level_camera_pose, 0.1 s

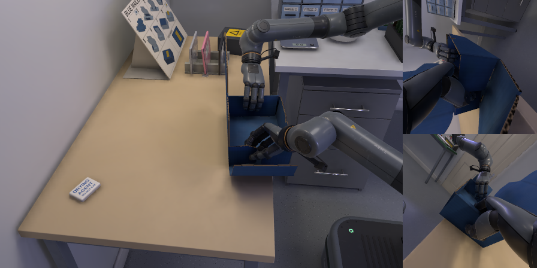R 156 662 964, -9 96 -25, 0 -25 -97, 8, tips 17 43 121, 25 67 123, 6 68 123, -14 67 120. L 127 659 724, -68 73 8, -12 0 -99, 0, tips 17 -38 122, 24 -52 124, 6 -50 124, -13 -48 121. Base. Camera 699, -2 63 78, 100 3 0
R539666491491596475500475403008t500500500i500500500m500500500r500500500 L532665431432573508488500401000t500500500i500500500m500500500r500500500 B500500500

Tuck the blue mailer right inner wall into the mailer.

R539668490491599488498488401000t504521490i499488496m500494498r500496499 Lt505473487i498522488m500506496r500502499
